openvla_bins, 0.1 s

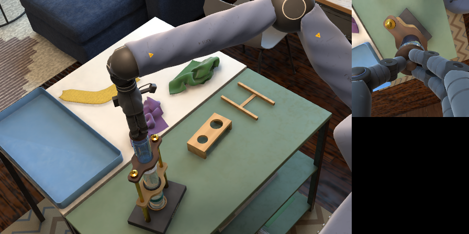R -121 33 1508, 11 67 73, 30 68 -67, 5, tips 0 -18 176, 15 7 177, -15 13 178. Camera 1576, -11 -67 -73

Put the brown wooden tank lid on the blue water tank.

129 129 129 128 128 128 0 128 128 128 128 128 128 128 128 128
